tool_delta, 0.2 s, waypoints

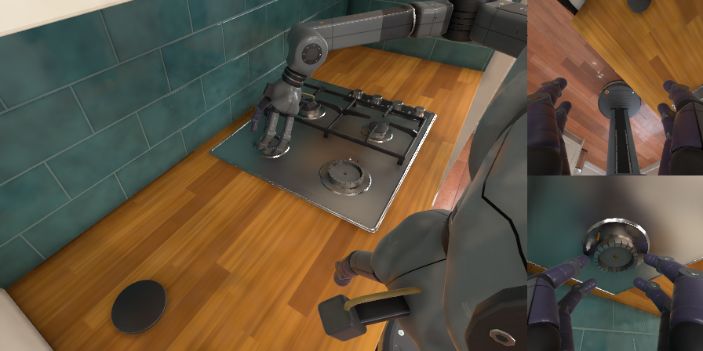R -9 513 691, -41 91 -9, 20 -1 -98, 87, tips 22 -51 176, 22 55 176, -22 41 175, -22 -42 175. L 121 319 82, 0 100 0, -17 0 99, 151, tips 22 88 176, 22 -88 176, -22 -88 176, -22 88 176. Camera 1460, -1 69 72, 100 2 0

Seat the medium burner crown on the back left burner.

R500500500500500500494t500501500i500496500m500508501r500492501 L500500500
